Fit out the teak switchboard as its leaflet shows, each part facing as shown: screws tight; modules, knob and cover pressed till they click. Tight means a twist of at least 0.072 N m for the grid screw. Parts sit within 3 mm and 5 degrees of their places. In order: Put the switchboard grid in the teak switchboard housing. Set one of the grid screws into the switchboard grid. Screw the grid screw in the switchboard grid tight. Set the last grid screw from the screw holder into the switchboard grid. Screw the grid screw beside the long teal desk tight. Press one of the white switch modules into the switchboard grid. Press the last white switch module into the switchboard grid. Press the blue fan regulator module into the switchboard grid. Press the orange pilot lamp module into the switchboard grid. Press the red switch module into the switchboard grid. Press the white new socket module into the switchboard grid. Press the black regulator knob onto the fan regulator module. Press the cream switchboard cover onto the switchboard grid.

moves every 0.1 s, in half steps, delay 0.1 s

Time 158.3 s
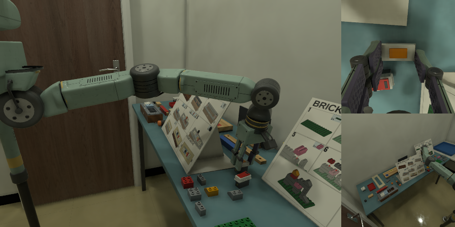C518 R561590399493597522595499531044e481528419

R466416487
R437432479
R408458469
R389484463
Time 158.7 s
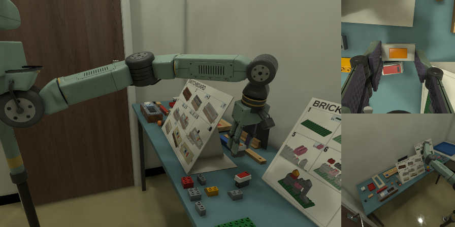C518 R554574397494597522595499531044e477518424

R380500458
R379502460
R376500470
R374500487
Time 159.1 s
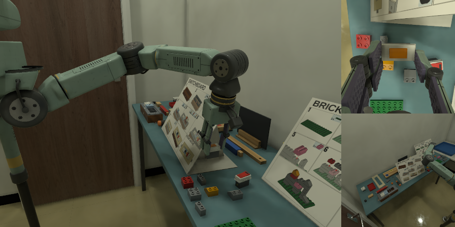C518 R530572389495597522595498531044e468511437

R393500528
R410502571
R437502605
R458500618
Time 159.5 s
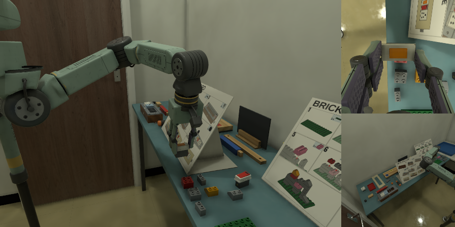C518 R508572394495597522595498531044e455507451

R468500623
R470502628
R471500627
R472500625
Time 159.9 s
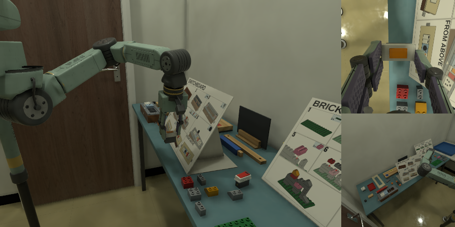C518 R500572420494597521595500531044e436508466

R471500627
R470500624
R470500624
R470500624
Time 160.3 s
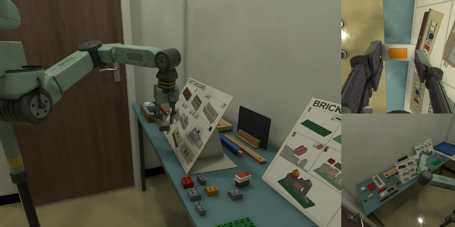C518 R494572446493598521595500531044e418510475

R472500625
R472500625
R471500627
R470500624
